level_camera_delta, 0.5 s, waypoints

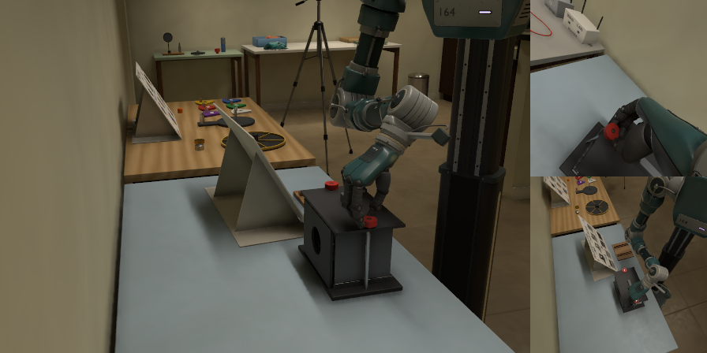R 183 412 922, -2 100 0, -90 -1 -43, 10, tips 10 32 122, 26 64 126, 5 50 121, -10 43 56, -22 42 51. Base. Camera 575, -1 33 94, 100 2 0

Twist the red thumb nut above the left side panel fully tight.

R506501497500499498517t502491501i497506499m501515503r500499501l501499500 B500500501
